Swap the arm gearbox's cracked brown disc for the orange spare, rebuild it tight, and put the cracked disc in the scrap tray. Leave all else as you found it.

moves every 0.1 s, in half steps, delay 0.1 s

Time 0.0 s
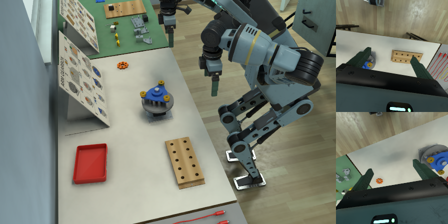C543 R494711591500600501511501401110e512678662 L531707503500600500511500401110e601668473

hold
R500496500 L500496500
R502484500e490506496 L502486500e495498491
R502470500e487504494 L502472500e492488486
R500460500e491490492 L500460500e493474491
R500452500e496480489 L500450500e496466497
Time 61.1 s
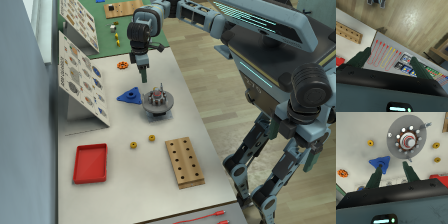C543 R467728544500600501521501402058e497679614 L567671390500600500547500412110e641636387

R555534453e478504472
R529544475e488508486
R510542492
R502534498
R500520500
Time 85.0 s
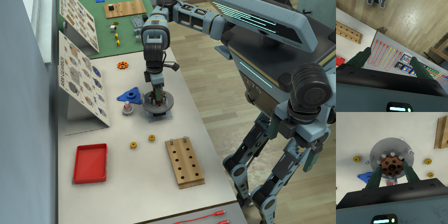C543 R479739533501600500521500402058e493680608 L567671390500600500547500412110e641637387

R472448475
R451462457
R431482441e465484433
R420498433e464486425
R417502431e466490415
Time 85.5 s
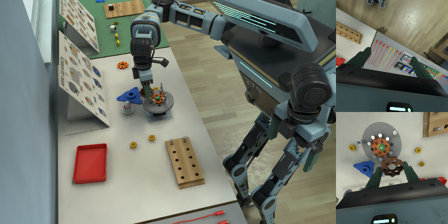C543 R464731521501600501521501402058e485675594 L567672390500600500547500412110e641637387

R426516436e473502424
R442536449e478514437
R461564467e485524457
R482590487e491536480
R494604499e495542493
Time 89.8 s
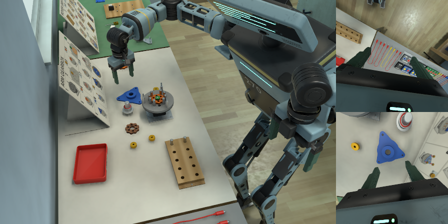C543 R441744569501600500418501443072e500684617 L567671390500600500547500412110e641637387

R489496565500536500500
R488496567502536500500
R488496567502536500500
R487496565500536500500
R487496565500536500500
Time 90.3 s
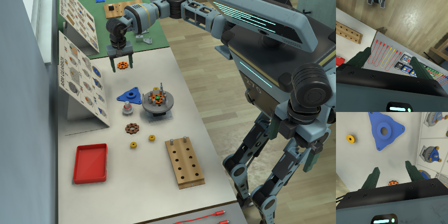C543 R438743587501600500403501474072e505685623 L567671390500600500547500412110e641637387

R489496563500536500500
R489496565502538500500
R489496565502538500500
R489496565500536500500
R489496565500536500500
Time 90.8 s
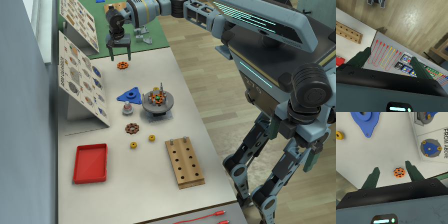C543 R435742605501600500400501509072e508686626 L567671390500600500547500412110e641637387

R489496565500538500500
R489496565502538500500
R487496565502536500500
R488510559502532502500
R491536549500528502500
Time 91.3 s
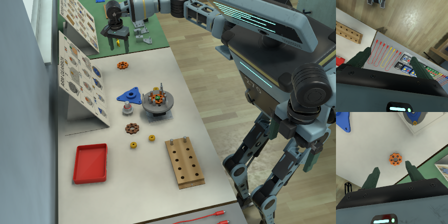C543 R432742622500600500409500542072e508686626 L567671390500600500547500412110e641637387

R494550533500520500500
R495546515
R499530504
R502514500
hold
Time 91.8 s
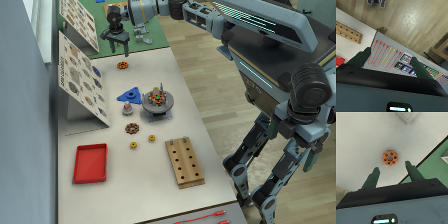C543 R431752627501600500414500550071e507688625 L567671390500600500547500412110e641637387

R500500500
hold
hold
R500512498
R503526496
R503544494
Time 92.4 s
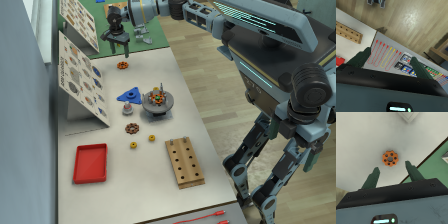C543 R431753626501600500413500550071e507688625 L567671390500600500547500412110e641637387

R503554494
R503552496
R503542496
R503532496
R500522498
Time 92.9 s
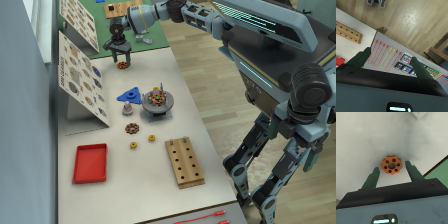C543 R432767625501600500413500550071e506691623 L567671390500600500547500412110e641637387

R500510500
hold
hold
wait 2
R500500500500500500460
R500500500500500500460
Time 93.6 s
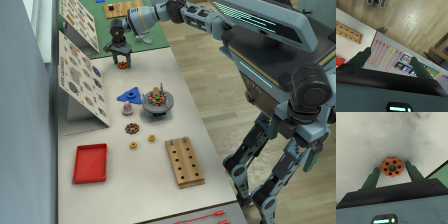C543 R432768625500600500413500550070e506691623 L567671390500600500547500412110e641637387

R500500500500500500460
R500500500500500500490
R500492500500500500490
R500476500500500500490
R503458492500494500500
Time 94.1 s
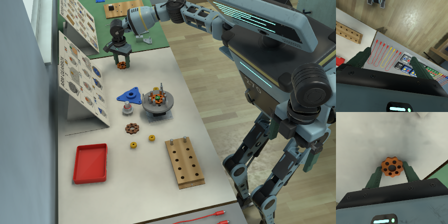C543 R432767625500600500413500550058e506690624 L567671390500600500547500412110e641637387

R512442478500484500500
R520446465500476500500
R524464455500468500500
R525478450500464498500
R527484448500462498500
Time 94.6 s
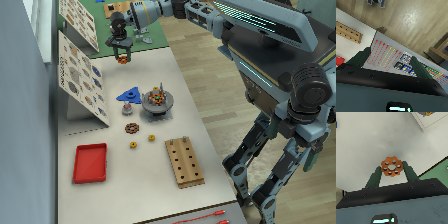C543 R436755618500600501406499534058e511688628 L567671390500600500547500412110e641637387

R527484448500464500500
R527484448500464500500
R527484450498462498500
R527484450498462498500
R527486448500464500500
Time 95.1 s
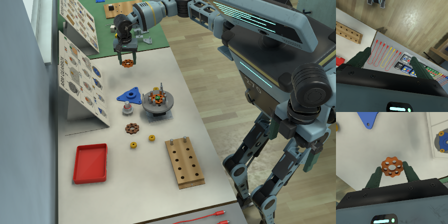C543 R444750603500600501400500496058e515688630 L567671390500600500547500412110e641637387

R527486448500464500500
R527484448500464500500
R527484450500462500500
R525484450500462500500
R525484450498464498500
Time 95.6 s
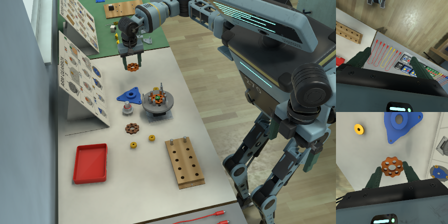C543 R451746589499600501408500461058e515687631 L567671390500600500547500412110e641637387

R527484448498464498500
R527484448500464500500
R527484448500464500500
R527484450500462500500
R527484450500462500500
